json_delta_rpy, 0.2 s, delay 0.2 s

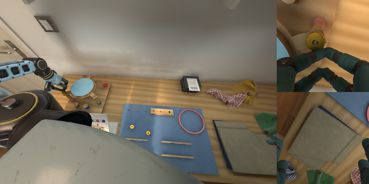R 378 -438 283, 0 0 -100, 50 87 0, 112, tips 19 -66 131, 19 66 131, -19 66 131, -19 -66 131. L 225 659 139, 7 6 -100, -57 82 1, 0, tips 19 8 129, 19 -2 127, -19 -4 130, -19 5 130. Base. Head 29 57. Camera 114 35 709, 47 26 -84, 48 -88 0

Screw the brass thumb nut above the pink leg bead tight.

{"right": {"position": {"x": -0.5, "y": 0.0, "z": 0.2}}, "left": {"position": {"x": -0.4, "y": 0.0, "z": 0.1}, "grip": 0.37, "index": {"index_x": 0.0, "index_y": -7.4, "index_z": 0.4}}, "base": {"forward": -0.1, "left": 0.1, "turn_left": 0.0}}
